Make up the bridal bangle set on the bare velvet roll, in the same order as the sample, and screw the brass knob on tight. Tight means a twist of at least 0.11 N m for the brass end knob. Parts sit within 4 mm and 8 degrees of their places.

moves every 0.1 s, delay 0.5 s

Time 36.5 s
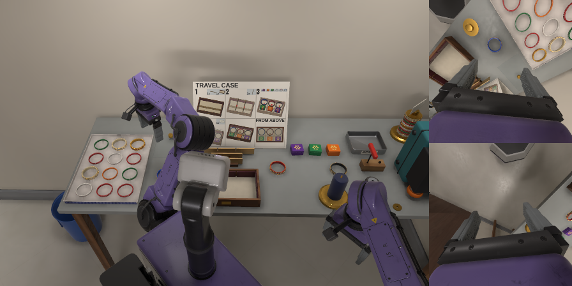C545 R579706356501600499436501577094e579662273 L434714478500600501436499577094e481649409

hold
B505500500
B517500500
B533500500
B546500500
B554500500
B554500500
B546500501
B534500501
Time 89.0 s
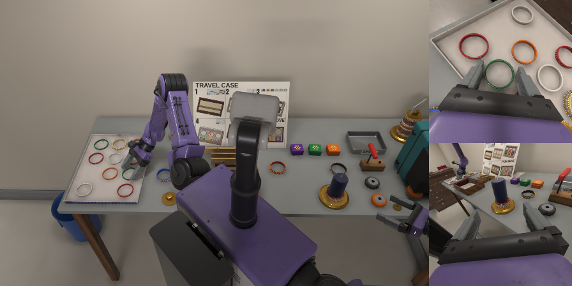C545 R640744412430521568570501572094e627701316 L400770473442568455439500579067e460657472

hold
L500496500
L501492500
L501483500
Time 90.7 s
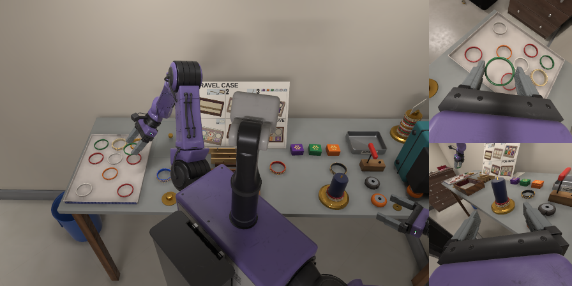C545 R640744412430521568570501572094e627701316 L409739488433568471461500592065e475637458

L562493514500520500500
L562493514500520500500
L563493514500520500500
L565494513500520499500
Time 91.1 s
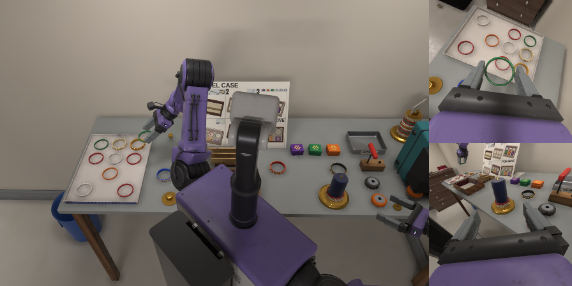C545 R640744412430521568570501572094e627701316 L427734497427568490486500599065e484632451

L566495510500520499500e516496482
L567497505500520499500e515496481
L567498500500520499500
L567498496500520500500
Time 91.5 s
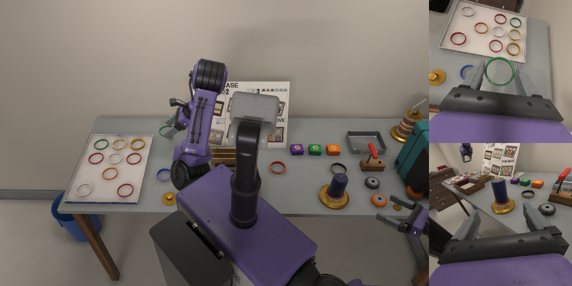C545 R640744412430521568570501572094e627701316 L445732501427568505507500600065e491630446

L566497496500520500500
L566496497500520500500
L567495499499520499500
L569496500499521499500
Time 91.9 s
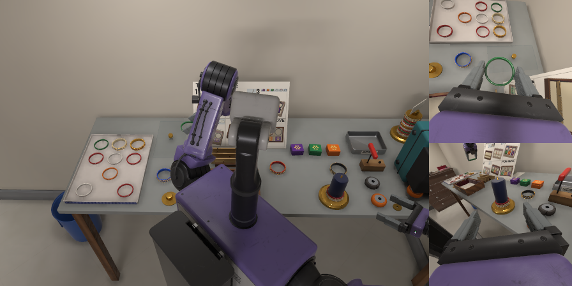C545 R640744413430521568570501572094e627701316 L470730504431568525533500594065e500629437

L569498500499521499500e510503492
L569500499500521499500e508504497
L568499494500520499500e507503497
L566498488500520499500e508502493
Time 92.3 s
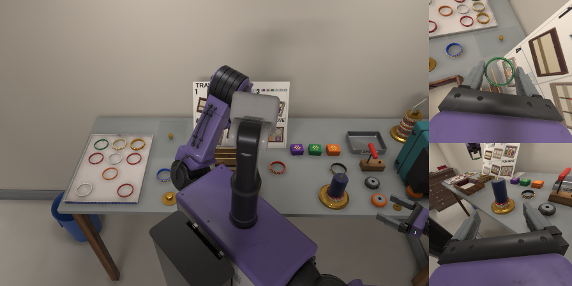C545 R640744412430521568570501572094e627701316 L490729503437567538552500585065e505628432

L562499478500519499500e510502487
L558501470500518499500e509501484
L555500464500517500500e505500487
L553498461500516500500e500499495
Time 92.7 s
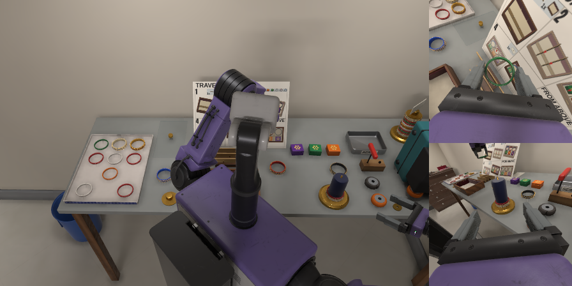C545 R640744412430521568570501572094e627701316 L514728503448568552571500570065e508629428

L553498461500516500500e501500499
L554498461500516499500e502502504
L555499461500516499500e507504501
L555499461499516499500e509507503
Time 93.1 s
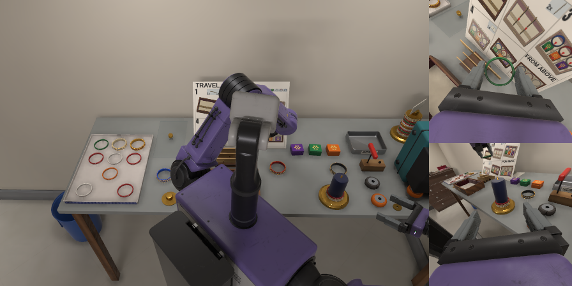C545 R640744412430521568570501572094e627701316 L537728494463568563586500551065e512630423

L554500461500516500500e512509503
L553501461500516500500e514510502
L554501461500516500500e516513506
L555501461500517500500e518515503
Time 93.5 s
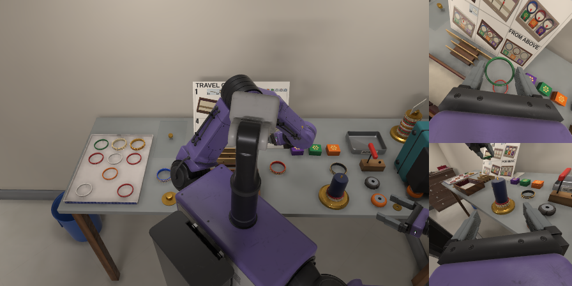C545 R640744412430521568570501572094e627701316 L556727481475568569594500534065e513631423

L555499460499517500500e519516500
L555498459500517499500e519517501
L554496460500516499500e519519502
L552498462500516499500e520523507
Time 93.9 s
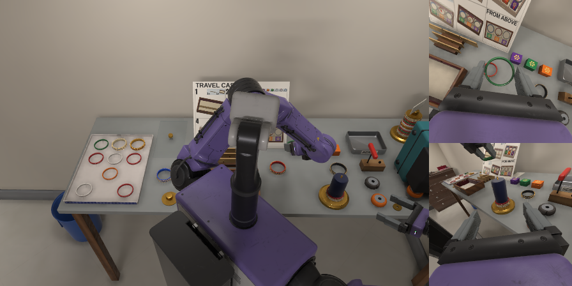C545 R640744412430521568570501571094e627701316 L574728468489568573599500515065e518634424

L547504466500515500500e521526507
L540513470500513500500e521528509
L527522480500509499500e519527508
L515527489500505499500e515524509
